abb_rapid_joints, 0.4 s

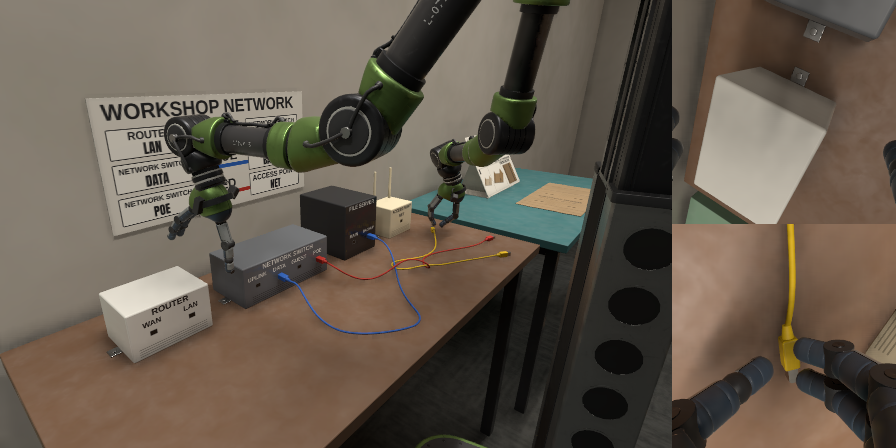R joints 54 4 74 -23 -82 -73, 311 -545 41, 28 9 -95, 88 38 30, 13, tips 0 -16 145, 12 15 147, -12 15 147. L joints 0 27 64 0 -111 0, 640 221 176, 34 0 -94, -94 0 -34, 126, tips 0 75 145, 12 -74 147, -12 -74 147. Torso joints 816. Base. Camera 52 784 514, 41 -84 -35, -90 -44 0
T_ROB_R: MoveAbsJ [54.4,4.0,73.7,-22.7,-81.9,-72.7], vmax, fine, tool0;
T_ROB_R: g_MoveTo 13.2;
T_ROB_R: Set_thumb [0.0,-15.6,145.3];
T_ROB_R: Set_index [11.5,14.7,146.6];
T_ROB_R: Set_middle [-11.5,14.7,146.6];
T_ROB_L: MoveAbsJ [0.2,27.1,64.1,0.0,-111.2,-0.2], vmax, fine, tool0;
T_ROB_L: g_MoveTo 126.1;
T_ROB_L: Set_thumb [0.0,75.2,145.4];
T_ROB_L: Set_index [11.5,-74.1,146.5];
T_ROB_L: Set_middle [-11.5,-74.1,146.5];
Set_torso [815.8];
Set_base [0.0,0.0,0.0];

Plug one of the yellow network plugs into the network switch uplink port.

T_ROB_R: MoveAbsJ [54.1,4.5,72.3,-22.6,-81.1,-72.2], vmax, fine, tool0;
T_ROB_R: g_MoveTo 13.7;
T_ROB_R: Set_thumb [0.0,-15.9,145.4];
T_ROB_R: Set_index [11.5,15.0,147.1];
T_ROB_R: Set_middle [-11.5,15.1,146.8];
